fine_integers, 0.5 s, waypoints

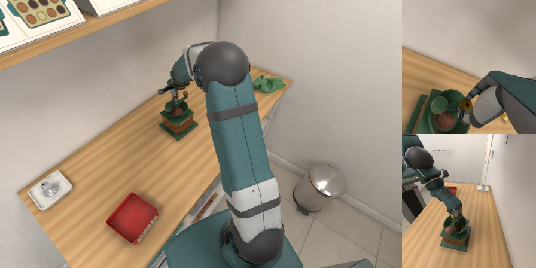R 700 0 188, 0 0 -100, 100 -2 0, 11, tips 15 28 124, 15 65 125, 7 44 68. Camera 11 145 803, 58 -23 -78, -37 -93 0
70016,39,18763,22418,21970,-4,1142,1532,2774,12409,1522,6464,12517,659,4369,6757

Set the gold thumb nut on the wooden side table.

70018,30,19209,22412,21970,8,0,1618,3918,12143,1700,5216,12168,661,4371,6385
